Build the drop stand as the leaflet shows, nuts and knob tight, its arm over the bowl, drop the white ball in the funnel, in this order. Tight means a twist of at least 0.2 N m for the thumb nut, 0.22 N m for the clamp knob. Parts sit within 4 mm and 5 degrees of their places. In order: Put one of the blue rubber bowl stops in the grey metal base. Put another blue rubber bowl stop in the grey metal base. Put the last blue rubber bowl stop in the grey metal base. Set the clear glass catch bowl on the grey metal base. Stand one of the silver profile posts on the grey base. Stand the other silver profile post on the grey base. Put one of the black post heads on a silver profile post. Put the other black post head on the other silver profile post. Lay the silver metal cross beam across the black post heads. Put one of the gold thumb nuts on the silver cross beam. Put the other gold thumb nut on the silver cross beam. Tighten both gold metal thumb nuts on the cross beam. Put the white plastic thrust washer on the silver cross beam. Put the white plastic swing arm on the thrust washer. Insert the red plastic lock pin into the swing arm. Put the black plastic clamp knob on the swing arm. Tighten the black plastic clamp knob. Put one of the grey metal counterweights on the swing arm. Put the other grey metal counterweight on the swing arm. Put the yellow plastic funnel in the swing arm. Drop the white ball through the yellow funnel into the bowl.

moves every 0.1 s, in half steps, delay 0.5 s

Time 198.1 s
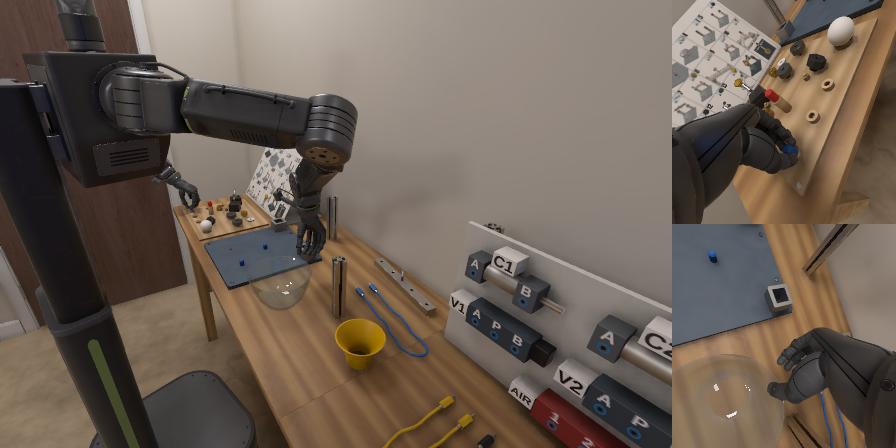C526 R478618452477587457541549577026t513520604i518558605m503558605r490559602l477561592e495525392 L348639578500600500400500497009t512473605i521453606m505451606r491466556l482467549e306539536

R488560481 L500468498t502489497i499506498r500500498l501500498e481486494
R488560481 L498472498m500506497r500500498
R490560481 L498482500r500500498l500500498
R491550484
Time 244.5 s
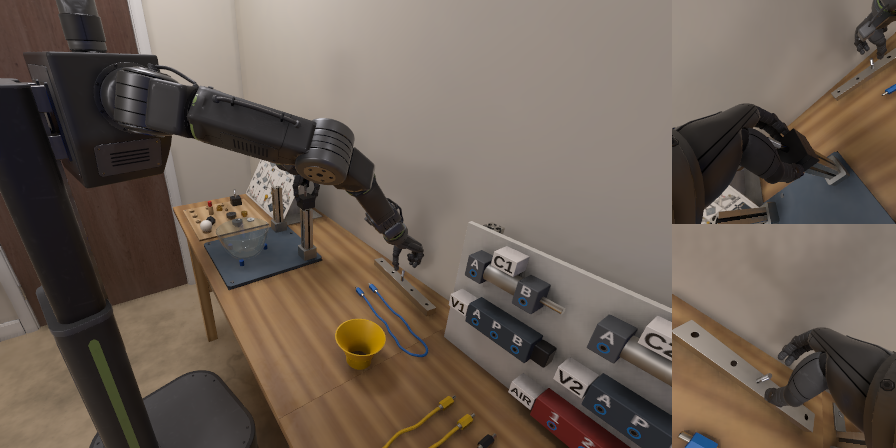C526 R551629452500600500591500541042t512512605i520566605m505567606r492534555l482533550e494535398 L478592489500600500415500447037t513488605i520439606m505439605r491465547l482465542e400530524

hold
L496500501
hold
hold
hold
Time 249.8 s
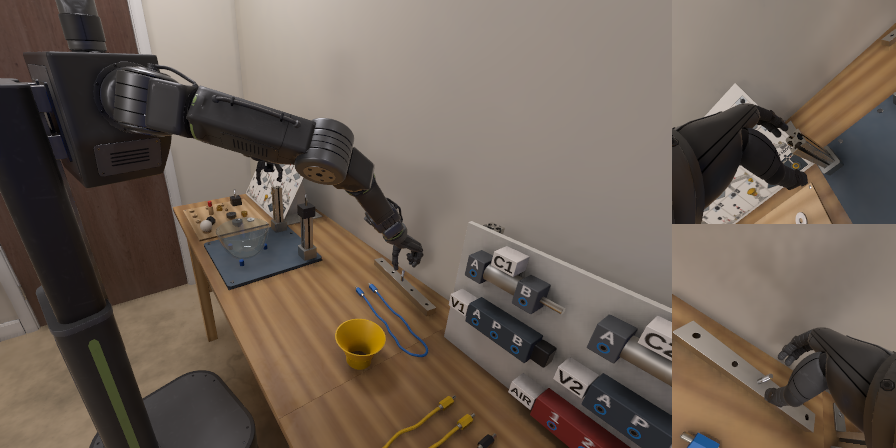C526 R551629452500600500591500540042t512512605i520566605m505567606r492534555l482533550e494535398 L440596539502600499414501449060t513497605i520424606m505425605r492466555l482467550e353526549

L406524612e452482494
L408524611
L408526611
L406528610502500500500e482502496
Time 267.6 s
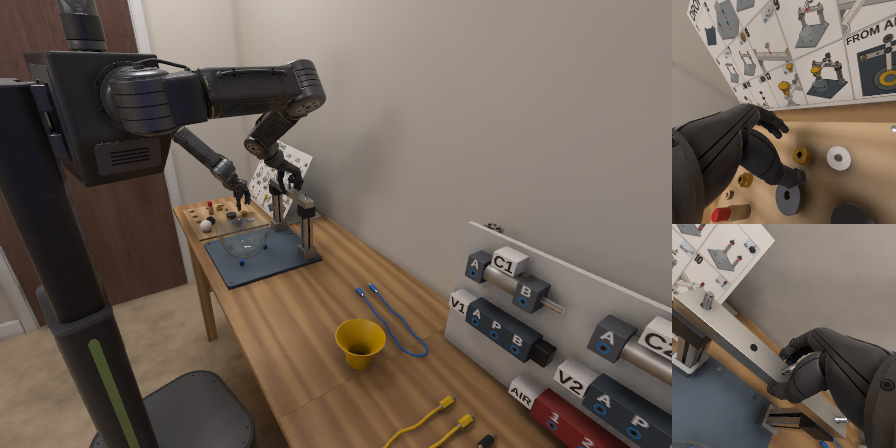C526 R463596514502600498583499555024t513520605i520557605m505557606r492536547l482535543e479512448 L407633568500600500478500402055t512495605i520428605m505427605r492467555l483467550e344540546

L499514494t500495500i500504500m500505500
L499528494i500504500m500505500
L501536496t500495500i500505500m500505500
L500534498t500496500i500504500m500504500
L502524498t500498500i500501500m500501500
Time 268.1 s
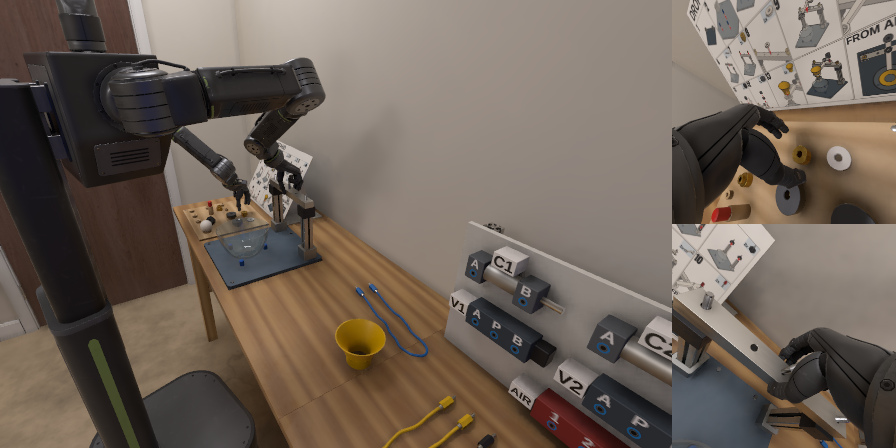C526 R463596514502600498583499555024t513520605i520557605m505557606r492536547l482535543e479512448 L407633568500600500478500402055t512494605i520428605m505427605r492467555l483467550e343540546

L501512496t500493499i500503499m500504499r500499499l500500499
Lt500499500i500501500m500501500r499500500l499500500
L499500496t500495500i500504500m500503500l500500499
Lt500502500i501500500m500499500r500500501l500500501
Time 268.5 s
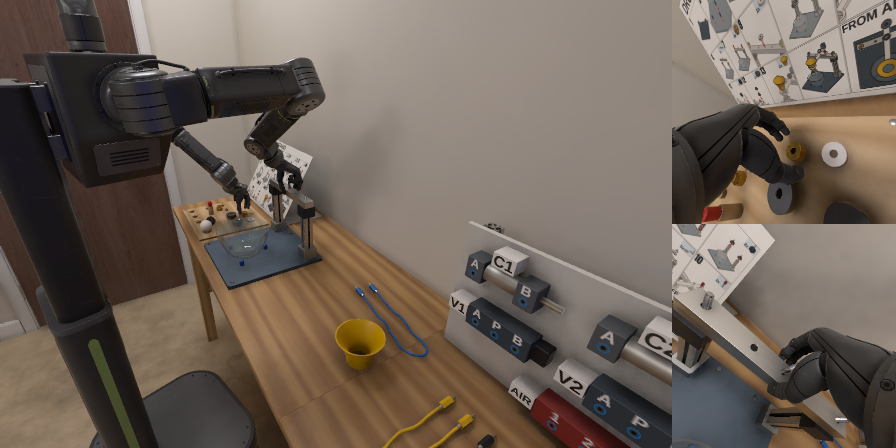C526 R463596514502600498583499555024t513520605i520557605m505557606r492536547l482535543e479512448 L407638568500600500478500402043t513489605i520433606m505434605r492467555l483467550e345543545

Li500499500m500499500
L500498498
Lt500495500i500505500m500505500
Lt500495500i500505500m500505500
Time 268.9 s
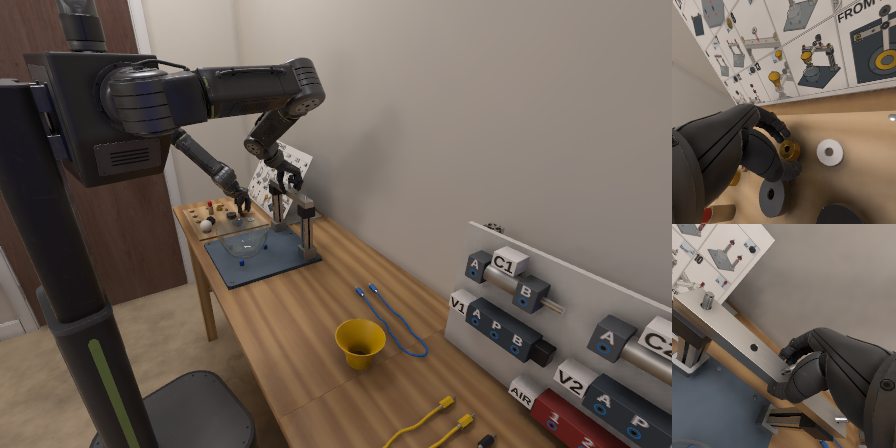C526 R463596514502600498583499555024t513520605i520557605m505557606r492536547l482535543e479512448 L407641568500600500478500402036t513485604i520436605m505437605r491467555l482467550e346545545

Li500505500m500505500
Lt500496500i500505500m500505500
Li500505500m500505500
Lt500497500i500505500m500505500
Lt500496500i500505500m500505500
Lt500501500i500505500m500500499
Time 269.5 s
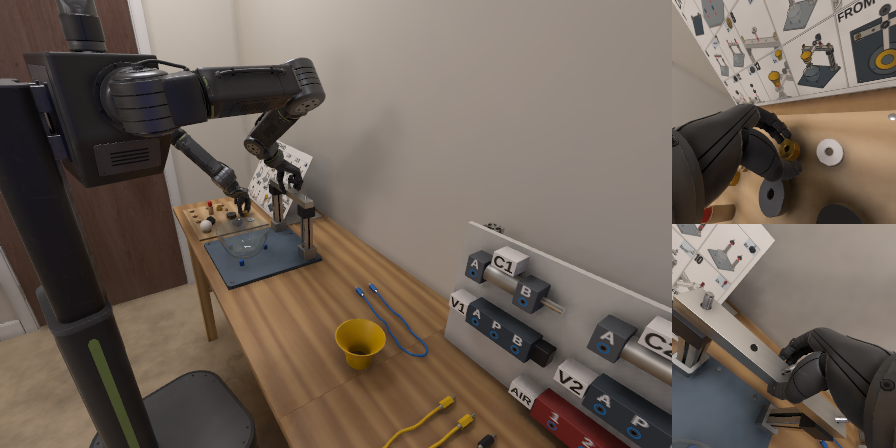C526 R463596514502600498583499555024t513520605i520557605m505557606r492536547l482535543e479512448 L407641568500600500478500402031t513482604i520439605m505440605r492466556l482467550e346545545

Lt500496499i500501499m500501499r500500499l500500499
Lt501491498i499503499m500503499r500500498l500500498
L498494498t501488497m500505498r500500497
L498484498t501492498i499503499m500503499l501500498
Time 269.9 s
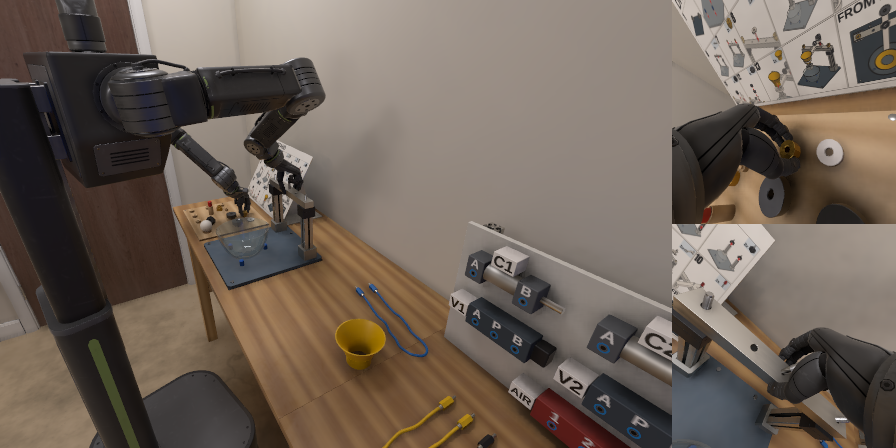C526 R463596514502600498583499555024t513520605i520557605m505557606r492536547l482535543e479512448 L407641568500600500478500402022t513479604i520445605m505445605r492466556l482467550e346545545

L498476498t501492498i499505498m500505498r500500498l501499498
L500470498m500505499r500500498
L500474498r500500498l500500498
Lt500491498i500505499r500500498l500500498
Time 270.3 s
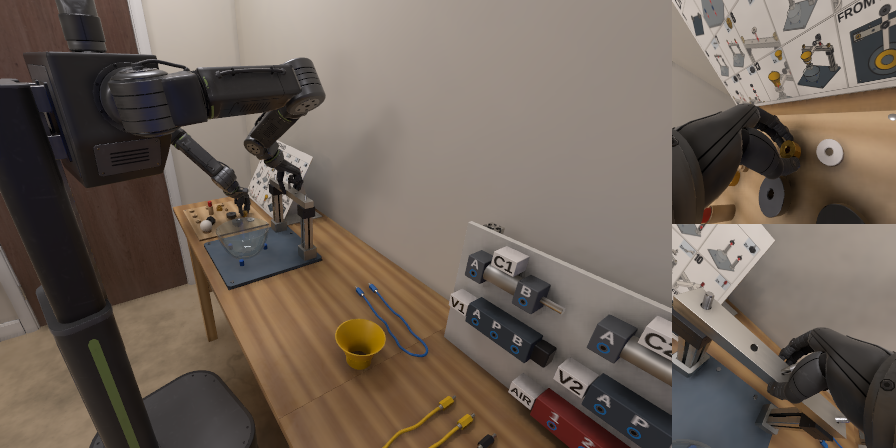C526 R463596514502600498583499555024t513520605i520557605m505557606r492536547l482535543e479512448 L407641568500600500478500402020t513479604i520446605m505446605r492466555l482467550e346545545

Lt500489498i500506499m500505498r500500498
Lr500500498l500500498
Lt501488497r500500498
Lm499506498r500499498l500499498
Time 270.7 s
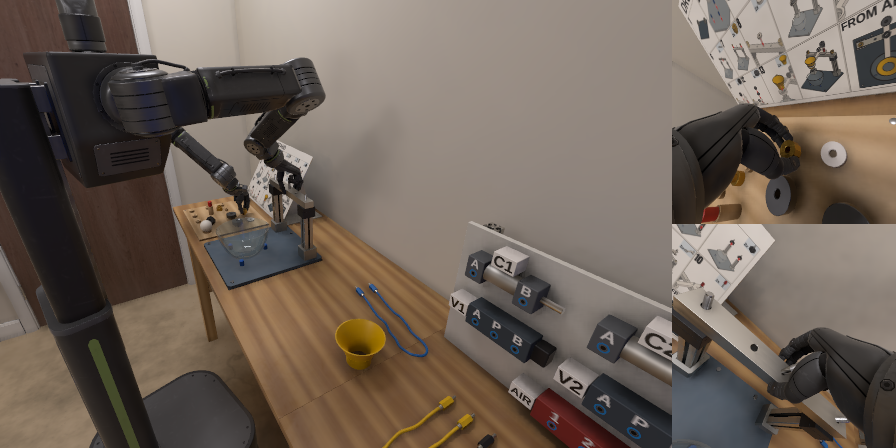C526 R463596514502600498583499555024t513520605i520557605m505557606r492536547l482535543e479512448 L407637568500600500478500402019t513478604i520446605m505446605r492466552l483466547e345544545

R500502498t500516496i499492498m500491497
Rt500506499i500497499m500497499
Rt500499500i500501500m500501500
R499502496t500499500i500501500 Lr499499499
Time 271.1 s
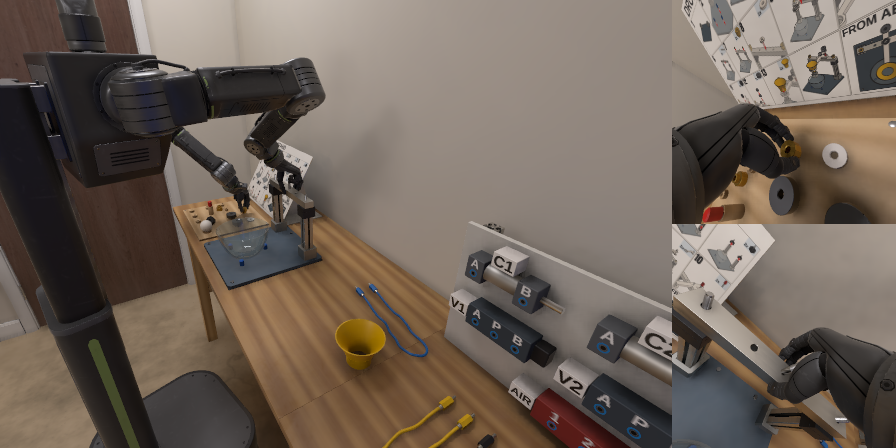C526 R463596514502600498583499555024t513520605i520557605m505557606r492536547l482535543e479512448 L407636568500600500478500402019t513478604i521446605m506447605r492466549l482466545e344543546

Rt500498500i500502500m500502500
Rt500498500i500502500m500502500
Rt500495500i500506500m500506500r500499501l500500501
Rt500495500i500506500m500506500r500500503l501498502
Ri500504500m500505499r500499504l500499504
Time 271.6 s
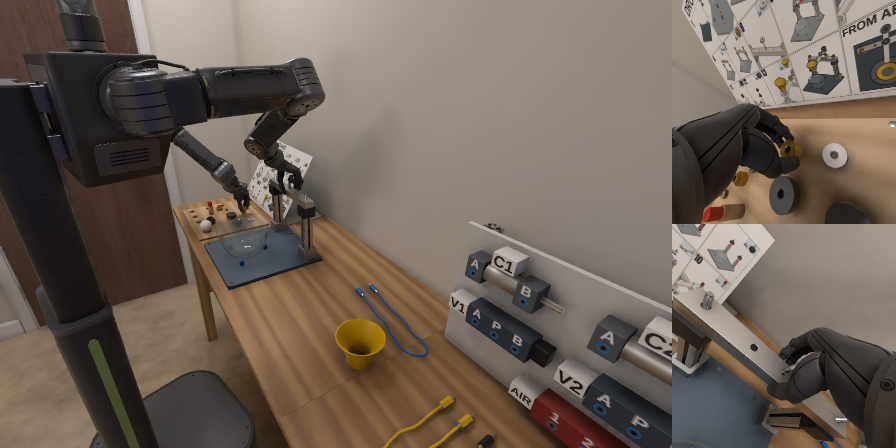C526 R463596514502600498583499555026t513519605i520558605m505558606r492536547l482535543e479512448 L407636568500600500478500402019t513477604i521446606m505447605r492465548l482465543e344543546

Rm500502499r500497504l500499503
Rr500498503
Rr500499503l500500503
hold
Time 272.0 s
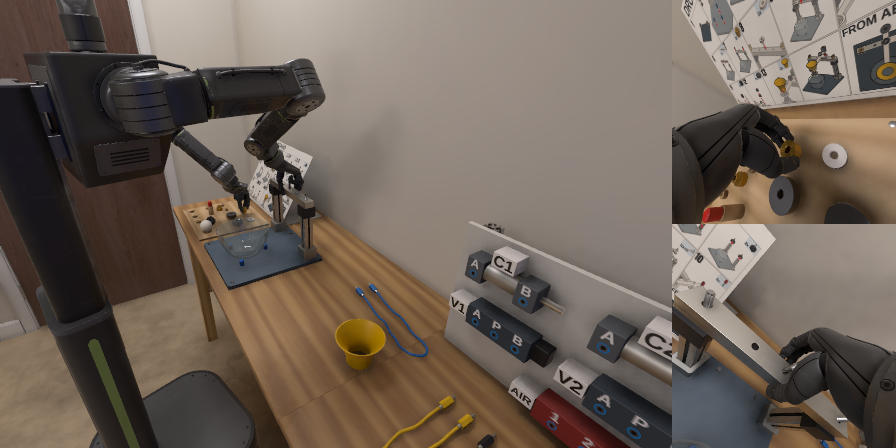C526 R463597514502600498583500555033t513516605i520562605m505562606r492536547l482535543e479512448 L407636568500600500478500402019t513477604i521446606m505447605r491465547l482465543e344543546

R501492496r500500502
R501482494500502500500 L499496496
R505464489r500500501l501500501 L503490484500502500500e506496501
R511446480500504500500 L507482469500504500500e503490503
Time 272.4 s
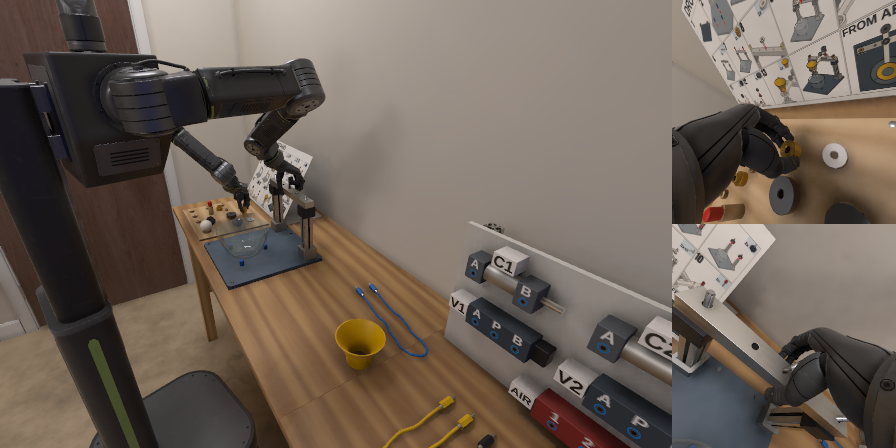C526 R463597514502600498583500555040t513513605i520566605m505566605r492533552l482533546e479512448 L407636568500600500478500402019t513477604i521446606m505447605r491465547l482465543e344543546

R522432458502506500500 L517466440500508500500e505486505
R531430435502508500500e529436443 L525452415500512500500e505484505
R544446409502510500500e532434427 L532440392500514500500t501489497i498507498m500506497r500499500e511484505
R555470389500510500500e537446414 L536432381500516500500e520486504
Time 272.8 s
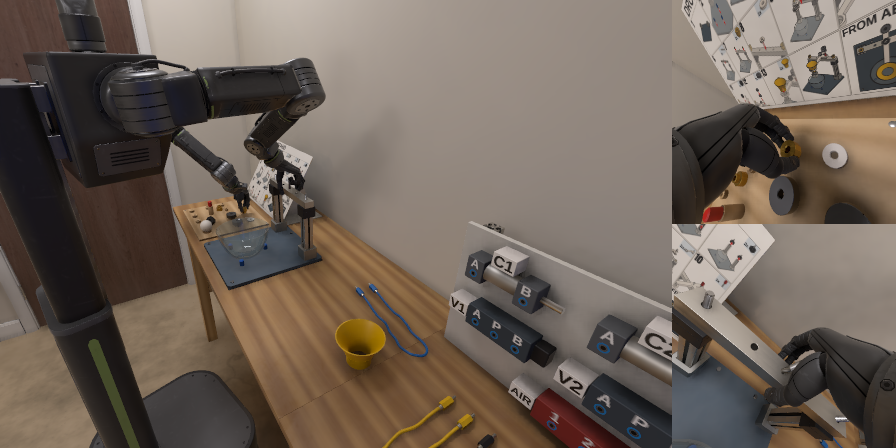C526 R463596514502600498583500555041t513512605i520566605m505566605r492533555l482533549e479511448 L407636568500600500478500402019t513477604i521446606m505447605r491465547l482465543e344543546

R562494376500512502500e542470401 L541428378500516500500e528488504
R565508371500512502500e545494387 L547428381500518500500e543490501
R566514367500512502500e546512373 L558426386500518500500e565480502
R565516363498512502500 L567428392500518500500e593464498
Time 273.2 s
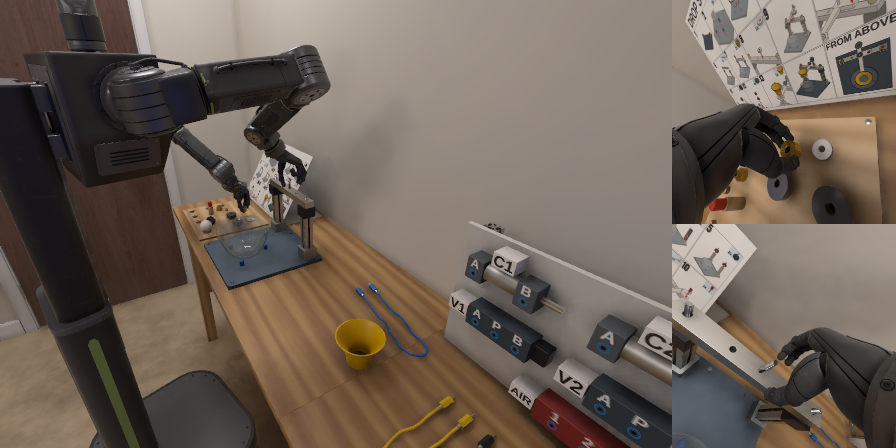C526 R465586509502600499585499553041t513512605i520566605m505566605r492533555l482533550e482504442 L409632560500600500475500403019t513477604i521446606m505447605r491465547l482465543e344541546

R565518361498514500500 L576424396500518500500e623434492
R565520361500514500500e520534343 L581424399500518502500e639414483
R565522363500512500500e506558321 L583422401500518502500e640400469
R564522365500512502500e489578305 L585420402500518502500e634400458
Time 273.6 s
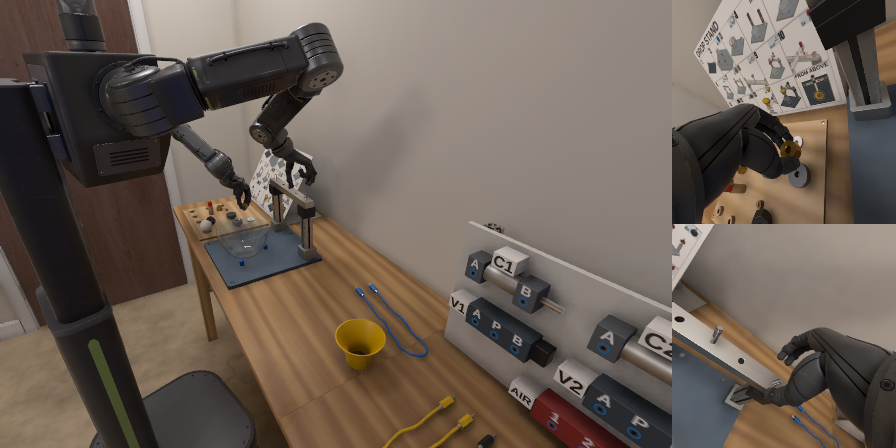C526 R475583491501600500588499548041t513512605i520566605m505566605r492533555l482533550e489497427 L415621542500600501466501406019t513478604i520447605m505447605r491464547l482465543e348538547

R562522366500512502500e467584306 L586420406500516500500e620404447
R559520370500512500500e448576319 L589420413500516500500
R556516375500512500500 L595424422500516500500
R552514386500512498500 L603426430498518500500
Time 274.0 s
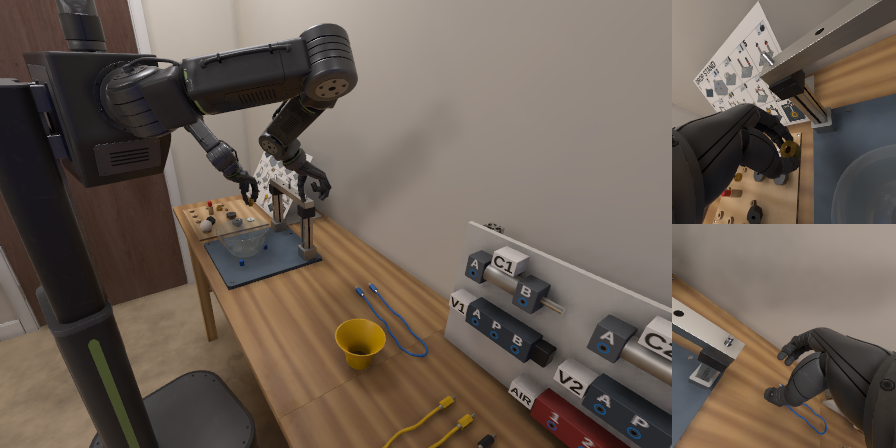C526 R486586469501600500591499541041t513512605i520566605m505566605r492533555l482533550e495500403 L427609525501600501457501410019t513478604i520447605m505448604r491464547l482465543e365530546

R542510409 L609426440498518500500
R531508435500506498500 L612428447498518500500e562472442
R518504463 L609436450500518500500
L605450451500516498500
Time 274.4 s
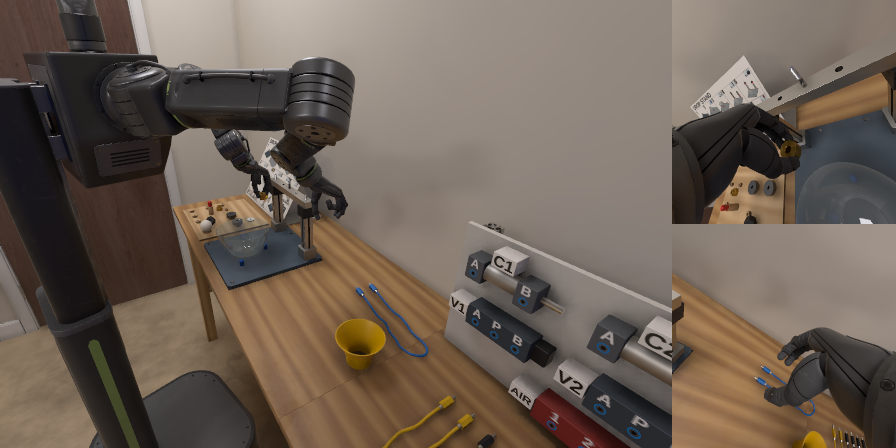C526 R496590447499600500594501535041t513512605i520566605m505566605r492533555l482533550e491513372 L442597509500600501448501414019t513478604i520446605m505448604r491464547l482465543e385515538

L586476453500514498500e546514449
L566500461500512498500e535538461
L540516474e522546476
L519520488500506498500t500488497m500504498e510544492
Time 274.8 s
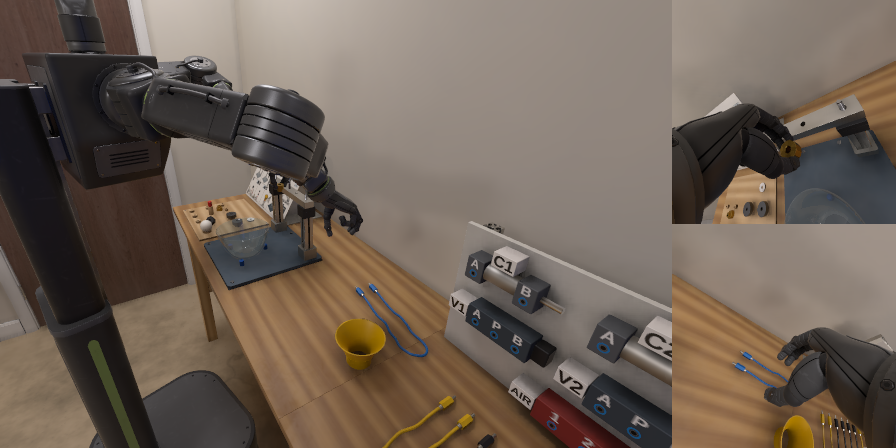C526 R504592432500600500595500531041t513512605i520566605m505566605r492533555l482533550e480519353 L457586499500600500441500419018t513478604i520446605m505448604r491464547l482465543e396510529

L505514495
L498508500
hold
hold
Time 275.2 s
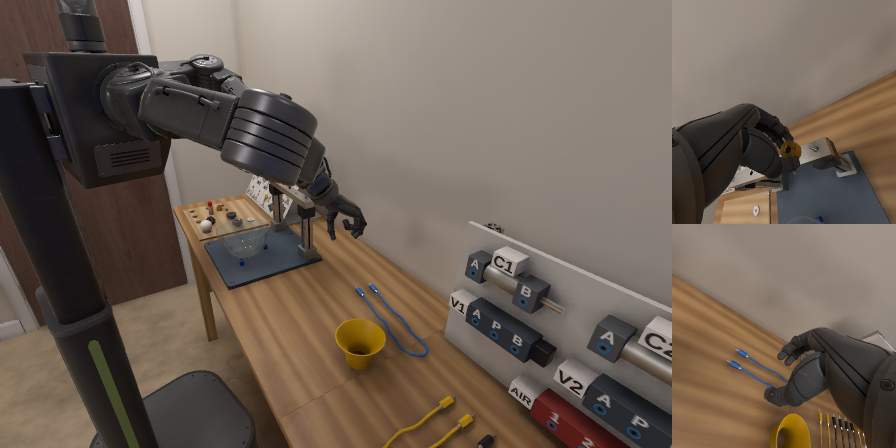C526 R506592428500600500595500530041t513512605i520566605m505566605r492533555l482533550e478520351 L475579490499600500434500425018t513478604i520446605m505448604r491464547l482465543e404510520

hold
hold
hold
R495498503 L495500503
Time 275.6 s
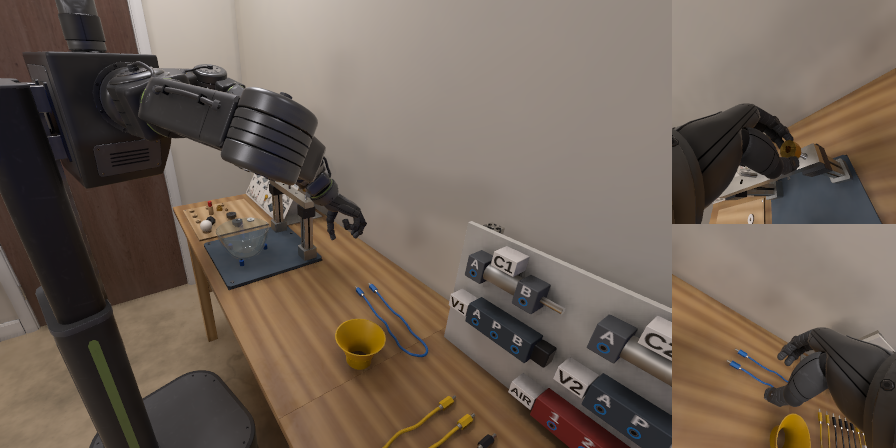C526 R505592429500600500595500530041t513512605i520566605m505566605r492533555l482533550e478519351 L478582489500600501432500427019t512478604i520446605m505447604r491464547l482465543e406516519

R493498503
L495500503
hold
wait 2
L496500501498500498500
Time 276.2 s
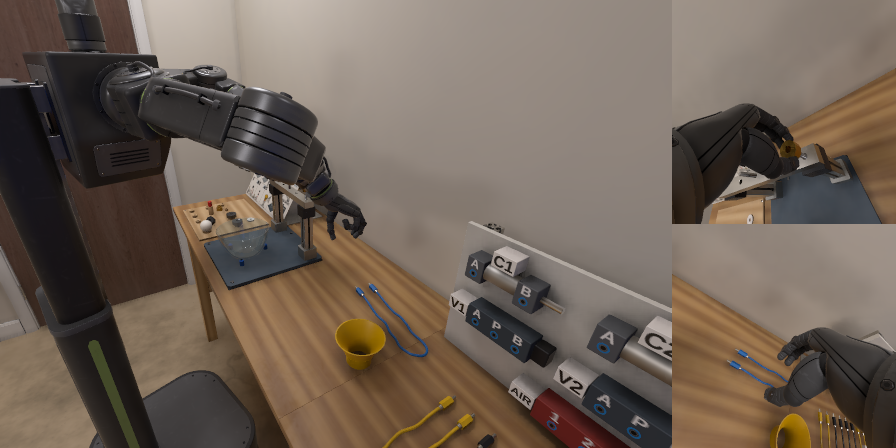C526 R505592429500600500595500530041t513512605i520566605m505566605r492533555l482533550e478519351 L478582489500600501432500427019t512478604i520446605m505447604r491464547l482465543e406516519

L498502502e497518503
L497506503497500497500e494528507
L499508504497500495500e492530508
L499512504e492532507
L497512503e495530503
L498514502e496532501
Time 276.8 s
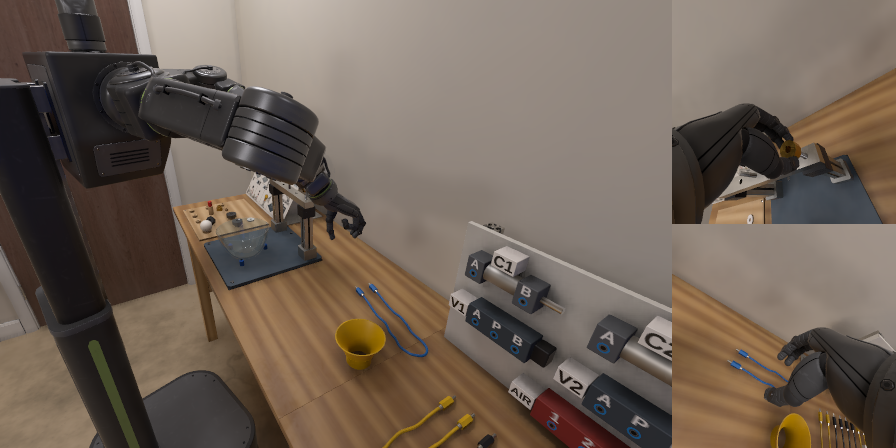C526 R505592429500600500595500530041t513512605i520566605m505566605r492533555l482533550e479519351 L478582489500600500432500427019t512478604i520446605m505447604r491464547l482465543e405516519

L496514501e496528501
L496514501e501524496
L496514501
L498512500
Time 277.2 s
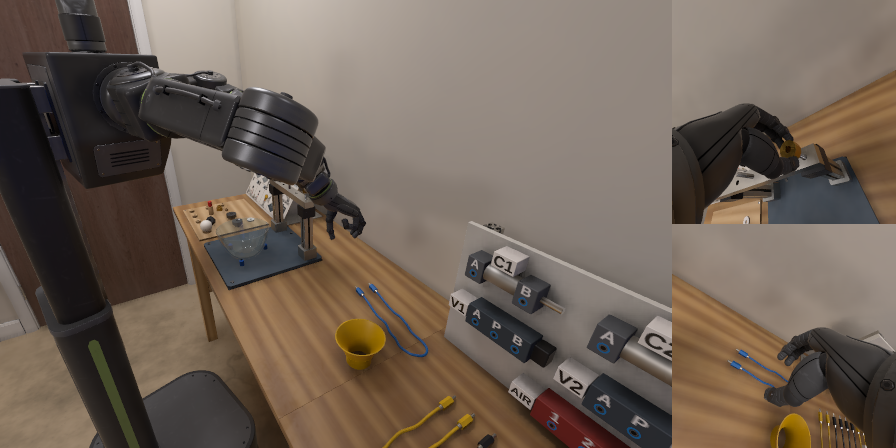C526 R505592429500600500595500530041t513512605i520566605m505566605r492533555l482533550e479519351 L478584490502600499432501427019t512478604i520446605m505447604r491464547l482465543e404520521

L498508500
hold
L496502499
hold
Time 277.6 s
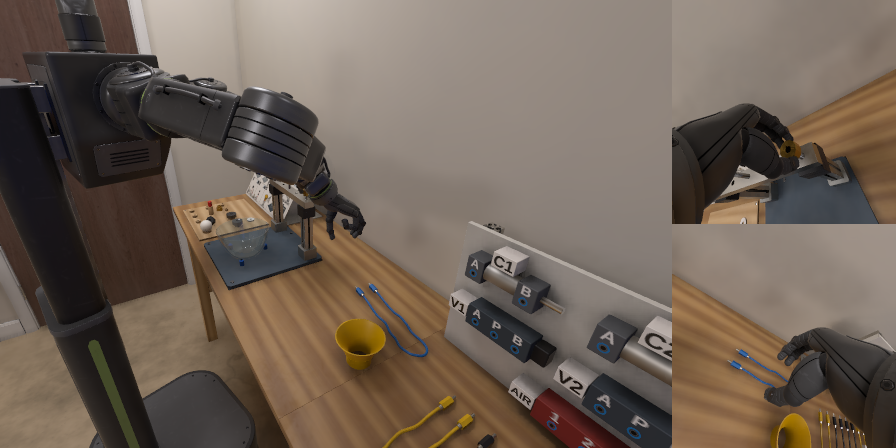C526 R505592429500600500595500530041t513512605i520566605m505566605r492533555l482533550e479519351 L478586490502600499432501427019t512478604i520446605m505447604r491464547l482465543e403525521

hold
Lt501494499i500503499m500502500
Lt500501500i500501500m500500501
Li500499500m500499500
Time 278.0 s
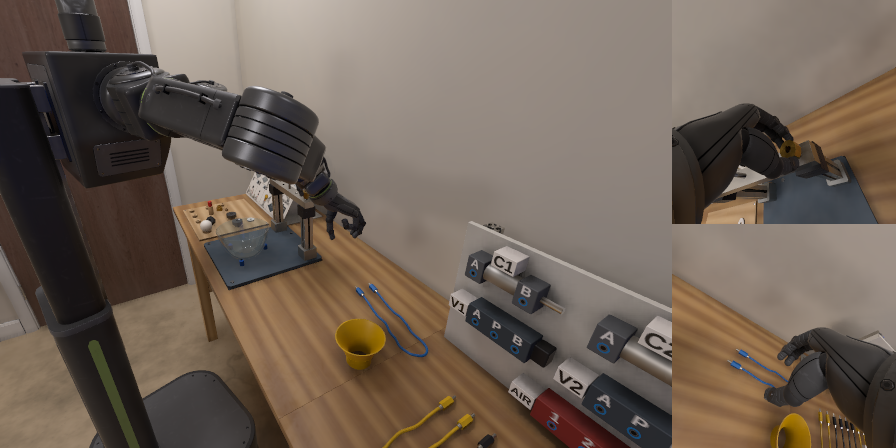C526 R505592429500600500595500530041t513512605i520566605m505566605r492533555l482533550e479519351 L478588490503600499432501427018t512478604i520447605m505447604r491464547l482465543e403526521

Lt500502500i500498500m500498500
Lt500502500i500497500m500498500
Lt500503500i500497500m500497500
Lt500505500i500493500m500493500r500502502l500500501
Lt500503500r500503503l500502505
Lr500501505l500501504
Lm500498500r500500504l500501502
L496494499r500500502l500500501
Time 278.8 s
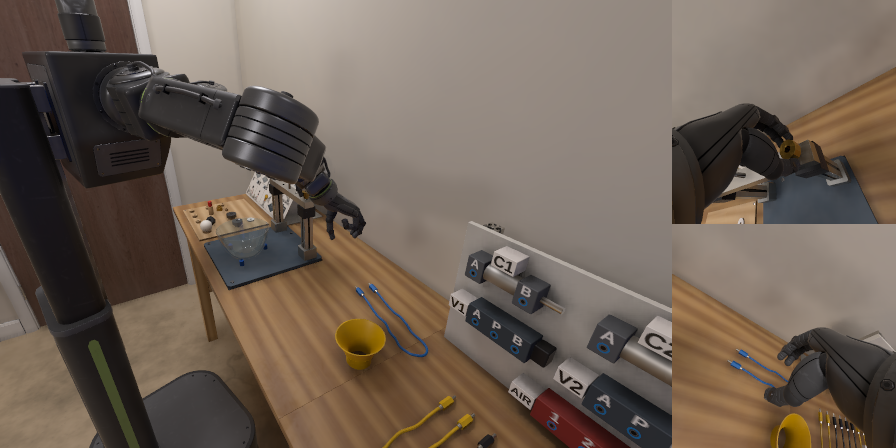C526 R505592429500600500595500530041t513512605i520566605m505566605r492533555l482533550e479519351 L478589490503600499432501427023t512480604i520444606m505445605r491464547l482465543e403526521

L498486502t501500500r500500502l500500501
L492468507e501476504
L484444515503498503500r500500502l501500501e500444508
Re502500502 L469428528507498508500r500500502l501500501e492414517
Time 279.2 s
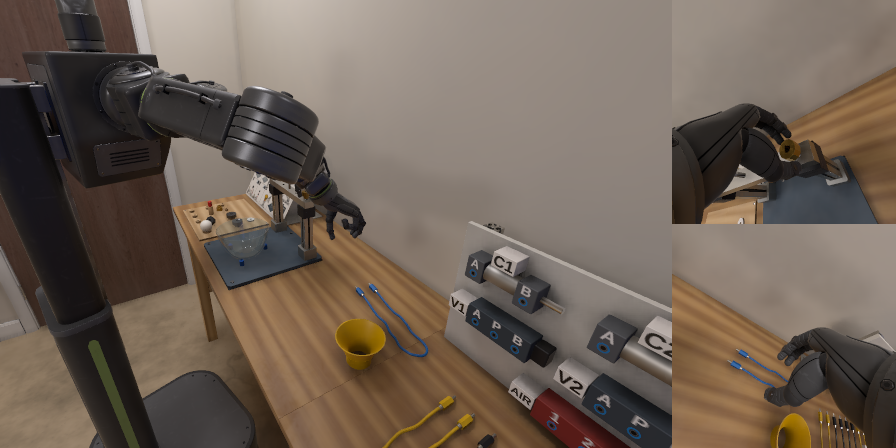C526 R505592429500600500595500530041t513512605i520566605m505566605r492533555l482533550e479519351 L478589490503600499432501427033t512484604i520438606m505439605r492466550l482467546e403526521

L450426542510498512500e483394521
L431444561511496515500l500500501e470384524
L412472575513496515500e460384524
L398500590515496518500e457392517
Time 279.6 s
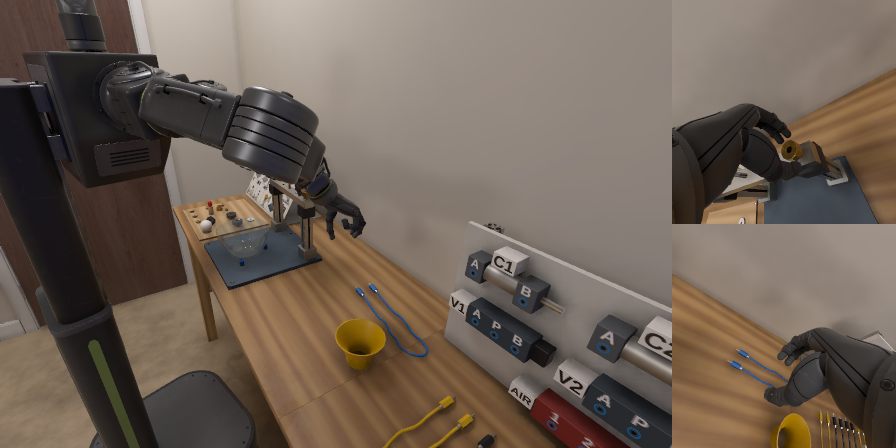C526 R505592429500600500595500530041t513512605i520566605m505566605r492533555l482533550e479519351 L478587490503600499432501427034t512484604i520437606m505438605r492466553l481467548e403525521

L390520601515496518500l500500501e450414522
L387528604514494519500e444444531
L385528604514494519500e438470540
L388528600514494519500e437488544
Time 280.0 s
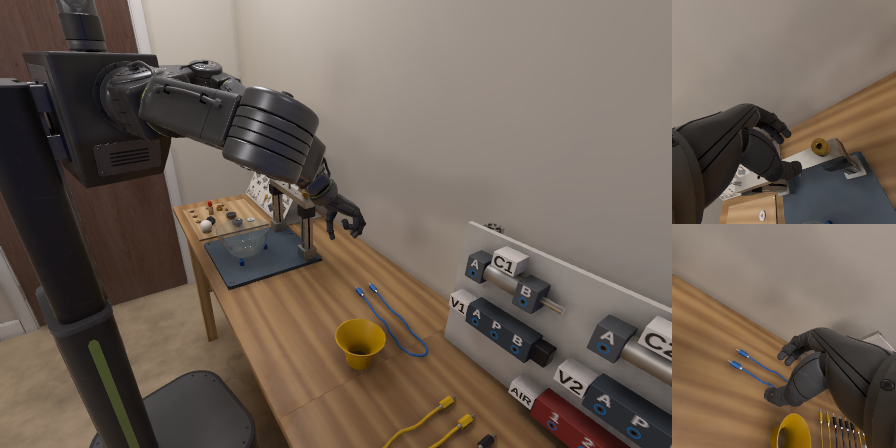C526 R505592429500600500595500530041t513512605i520566605m505566605r492533555l482533550e479519351 L472576496498600503432501426034t513484604i520437606m505438605r492466555l482467549e401510525

L391528597514496519500e438492542
L393528597515496518500e439496538
L393530597515496518500e437498535
L393530597515494518500e433504536
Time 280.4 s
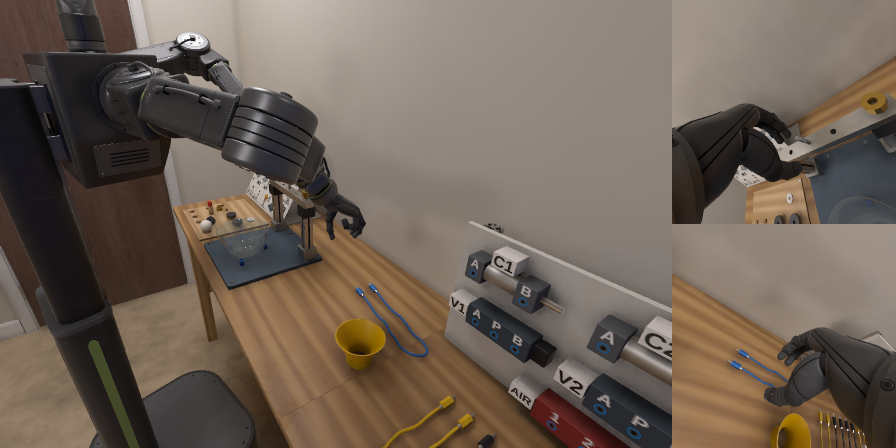C526 R505592429500600500595500530041t513512605i520566605m505566605r492533555l482533550e478519351 L455578511489599511434501425034t513484604i520437606m505438605r492466555l482467550e392495529

L390530599512494519500e426516539
L391530597512496519500e427518535
L389530596513496517500e426514531
L389530594515496518500e424522528
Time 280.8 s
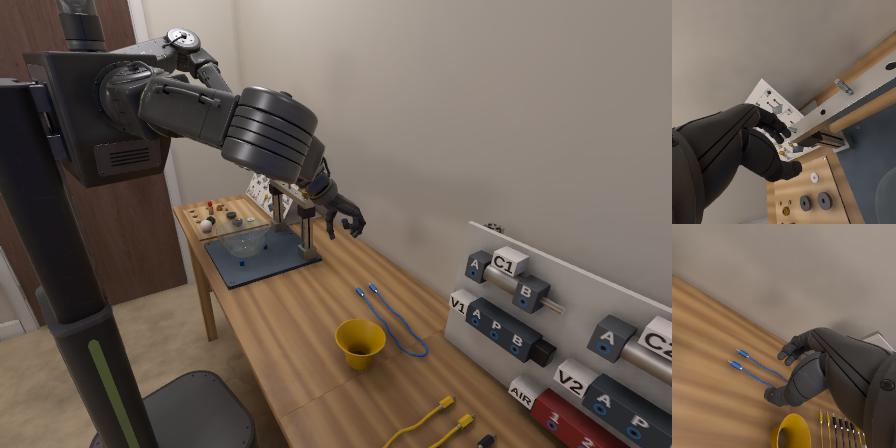C526 R505592429500600500595500530041t513512605i520566605m505566605r492533555l482533550e478519351 L440582526480597517436501423034t513484604i520437606m505438605r492466555l482467550e382493536

L389530594515496518500e409538531
L394536593515496518500e403554530
L396544592515496518500e402564526
L403560585513496517500e429568517
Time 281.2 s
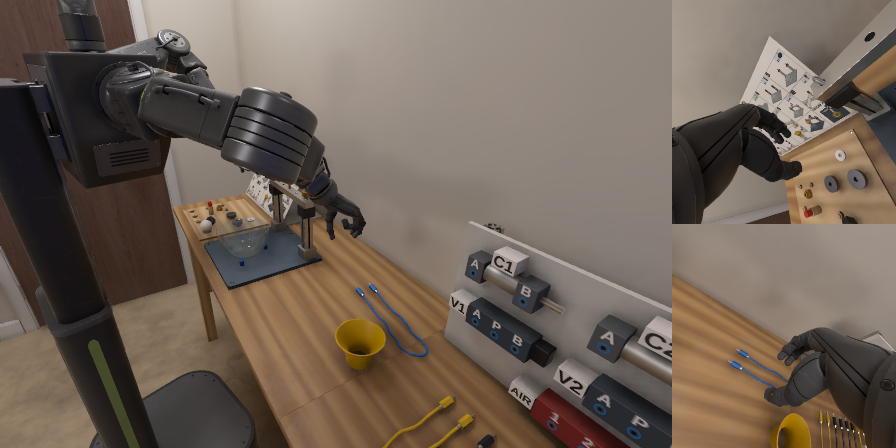C526 R505592429500600500595500530041t513512605i520566605m505566605r492533555l482533550e478519351 L422586542471593524438500422034t513484604i520437606m505438605r492466555l482467550e370494543

L414578573513496517500e452576512
L425598563513496517500e472594508
Re503498505 L432614557515496518500e477612501
L437618552513496517500e479622495
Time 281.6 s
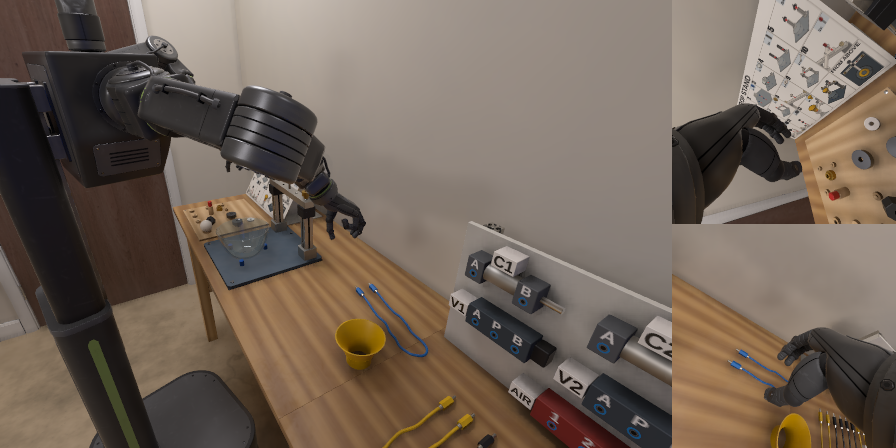C526 R505592429500600501595500530041t513512605i520566605m505566605r492533555l482533550e478519351 L403592560460587530439500420034t513484604i520437606m505438605r492466555l482467550e356499548

L442616549513496515500e480620487
L453602539510498512500e483600484
L467578528e493578484
L483548513e498548489
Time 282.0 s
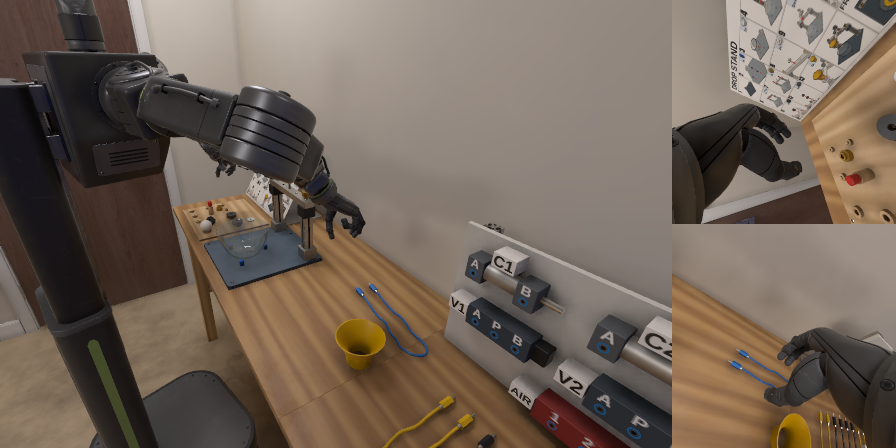C526 R505592429500600500595500530041t513512605i520566605m505566605r492533555l482533550e478519351 L388603574451580535441500419034t513484604i520437606m505438605r492466555l482467550e345511550

L495524505
hold
hold
hold
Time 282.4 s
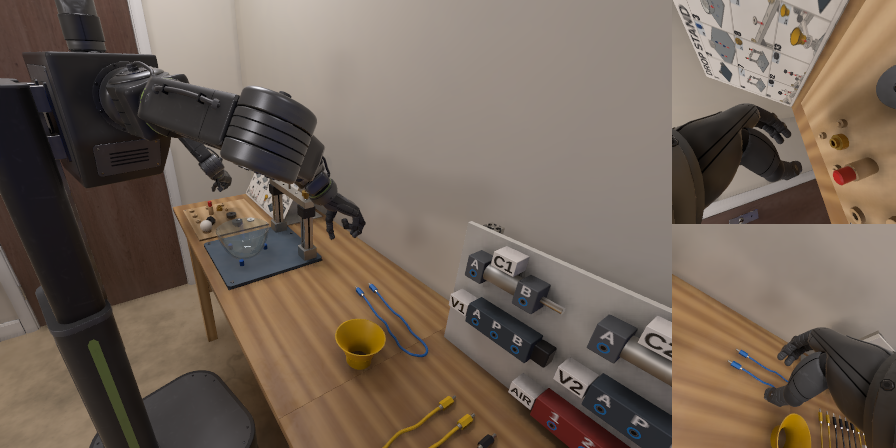C526 R505592429500600500595500530041t513512605i520566605m505566605r492533555l482533550e478519351 L378622582443572539444499417034t513484604i520437606m505438605r492466555l482467550e342530549

hold
L498500498502500500500
hold
Lt500503501i500496501m500503499
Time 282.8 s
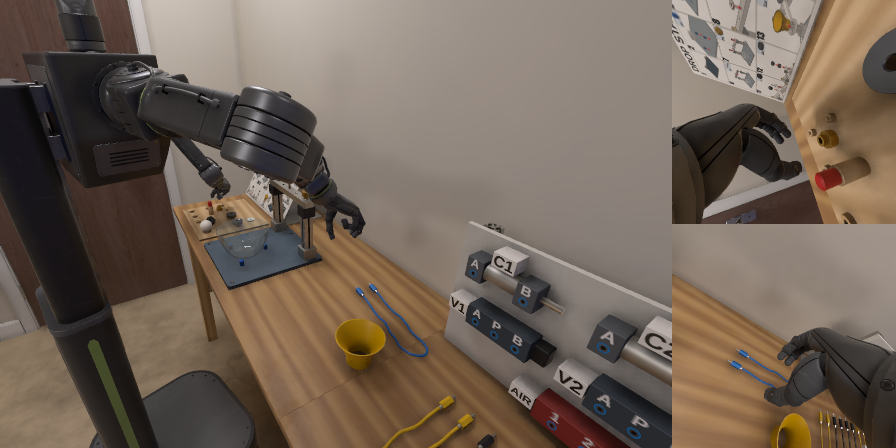C526 R505592429500600500595500530041t513512605i520566605m505566605r492533555l482533550e478520351 L376628584442571540443500418034t513484604i520437606m505438605r492466555l482467550e342536548

Lt500511501i498488501m499514490
Lt500520501i496480500m499525473
Lt500522498i494479497m500521465
Lt500516497i495486497m501510470
Lm501502487
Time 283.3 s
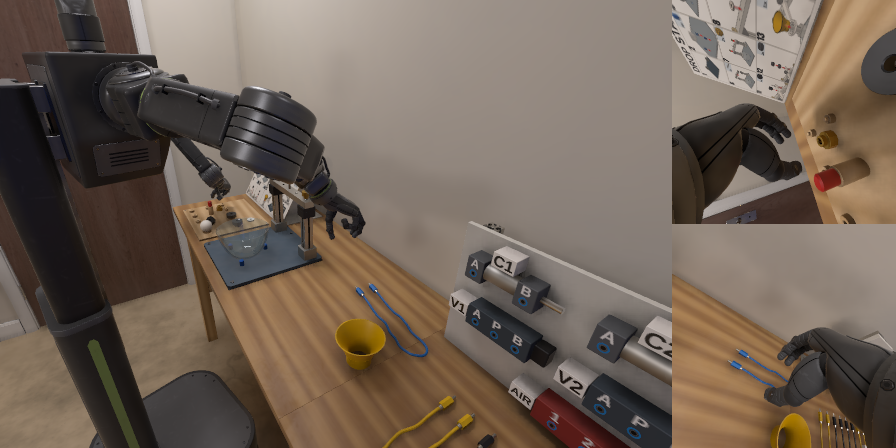C526 R505592429500600500595500530041t513512605i520566605m505566605r492533555l482533550e478520351 L376628584442571540443500418034t513484604i520437606m505438605r492466555l482467550e342536548

Lm501501495
Lm500500497
Lt500493501i499503501
L500498500t500487501i499508501
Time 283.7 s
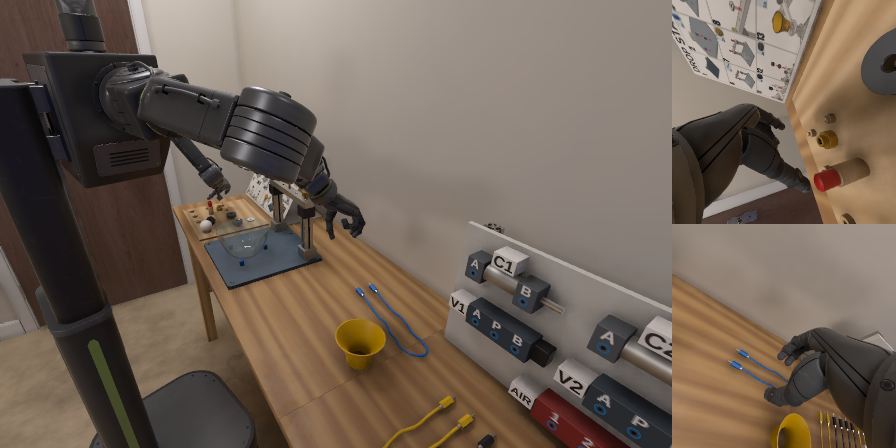C526 R505592429500600500595500530041t513512605i520566605m505566605r492533555l482533550e478520351 L376628584442571540443500418054t513506605i515415605m504463573r492466555l482467550e342536548

Lt500484501i500511501e492504498
Lt500487500i500511500
Lt500487500i500512500
Lt500493500i500513500
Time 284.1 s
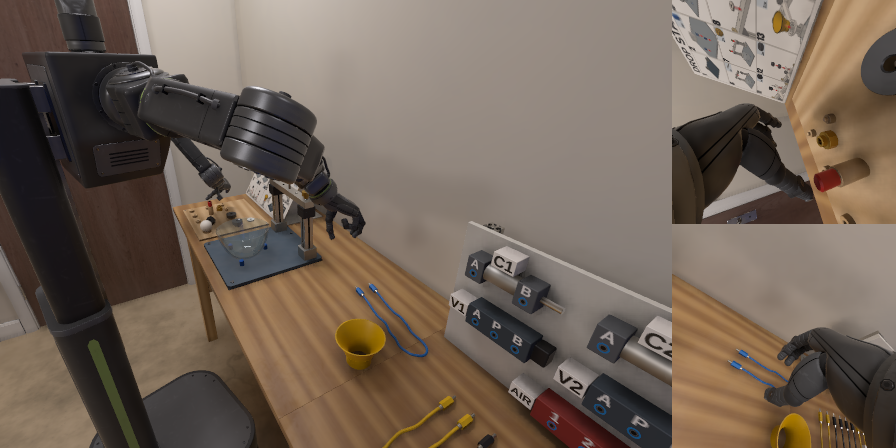C526 R505592429500600500595500530041t513512605i520566605m505566605r492533555l482533550e478520351 L376628584442571540443500418061t513510603i513411604m505464563r492466555l482467550e342536548

Lt500495500i500503500
L498500500t500491499i500505500m500500499r500500499l501500499
Lt500502500i500501500m501500500r500500501l501500500
Lt500499500i500507500m500500499r500500499
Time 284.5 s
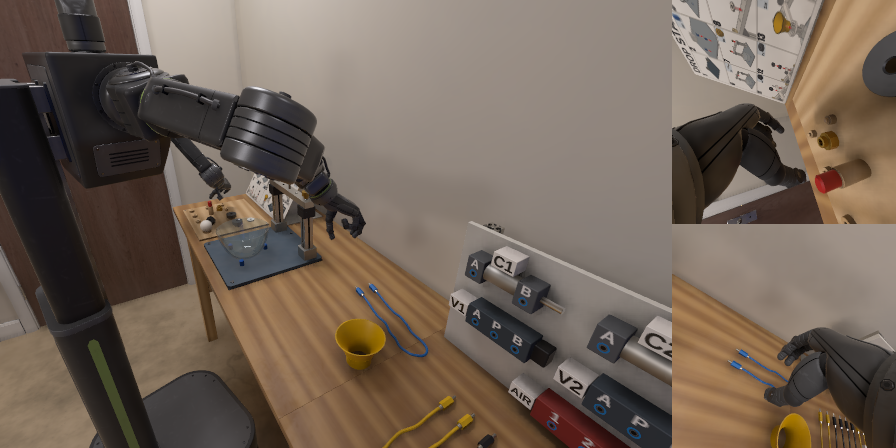C526 R505592429500600500595500530041t513512605i520566605m505566605r492533555l482533550e478520351 L376628584442571540443500418037t513493604i513424605m505463562r492466555l482467550e341537547

Lt500503500i500502500m500500501r500500501
Lt500496500i500503500m499500500r500500499
Lt500501500i500499500m500500501r500500501e493508496
hold
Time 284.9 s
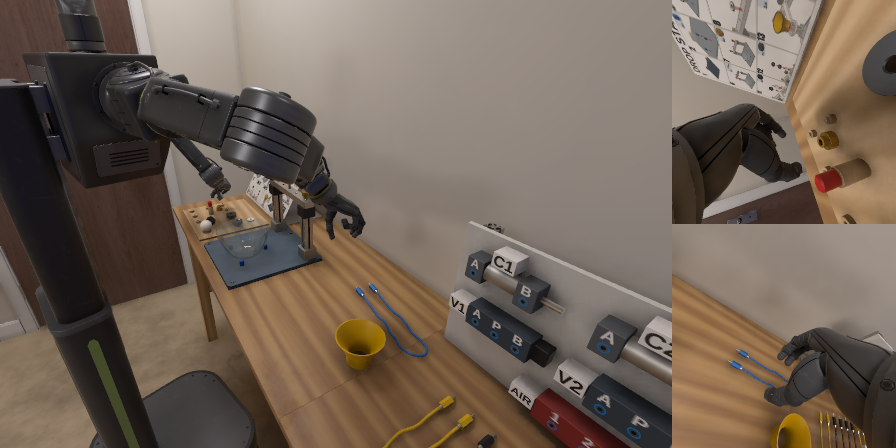C526 R505592429500600500595500530041t513512605i520566605m505566605r492533555l482533550e478520351 L376628584442571540443500418023t513483604i513433605m505463562r492466555l482467550e341537547

L498502500t500502500
L498510500
L498522498498500498500
L499538496497500497500
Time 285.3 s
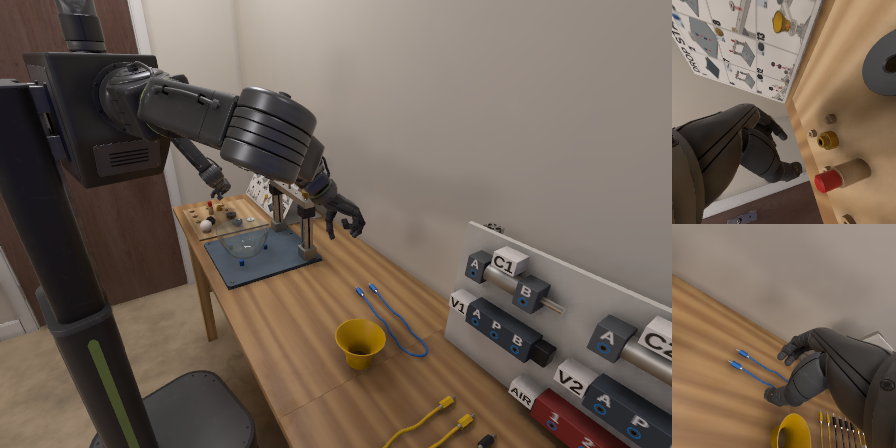C526 R505592429500600500595500530041t513512605i520566605m505566605r492533555l482533550e478520351 L376628584442571540443500418022t513484604i513437605m505463562r492466555l482467550e341537547

L501552496497500497500
L499560496497500497500
L501560496
L501548496
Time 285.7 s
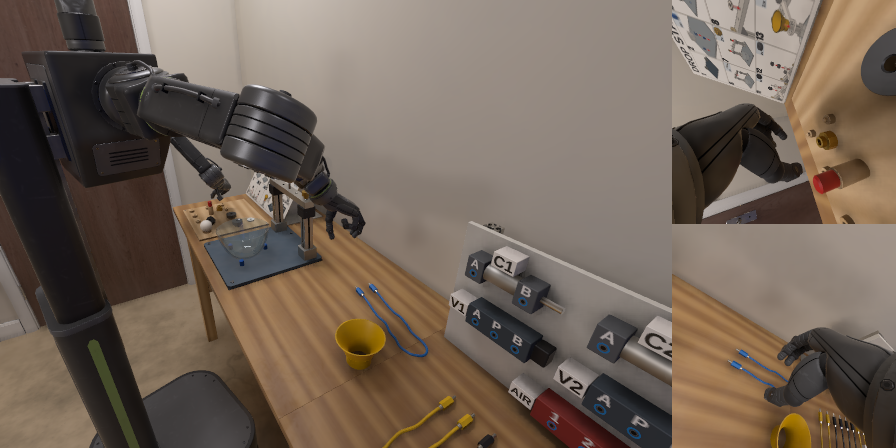C526 R505592429500600500595500530041t513512605i520566605m505566605r492533555l482533550e479519351 L376629584442571540443500418024t513486604i513436605m505463563r492466556l482467550e340538547

L501534496
hold
hold
L498502500
